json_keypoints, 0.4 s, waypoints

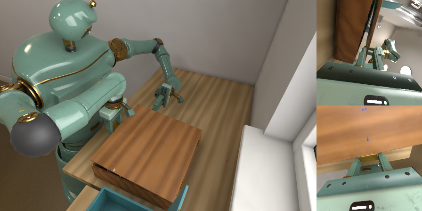R 340 -34 111, -11 -1 -99, 13 -99 0, 50. L 406 170 104, 12 -99 0, 14 2 99, 20. Base. Camera 778 -419 672, -40 67 -63, 85 53 1
{"right": {"points": [352.5, -32.4, 230.5, 335.1, 0.6, 111.3, 344.2, -68.6, 111.2]}, "left": {"points": [391.4, 289.3, 104.5, 409.0, 170.6, 123.9, 403.5, 169.9, 84.6]}, "base": [0.0, 0.0, 0.000]}

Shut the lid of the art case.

{"right": {"points": [351.8, -32.0, 231.4, 335.0, -4.2, 112.2, 342.7, -63.0, 112.1]}, "left": {"points": [387.2, 324.1, 119.5, 406.0, 205.5, 147.4, 398.1, 204.6, 91.3]}}
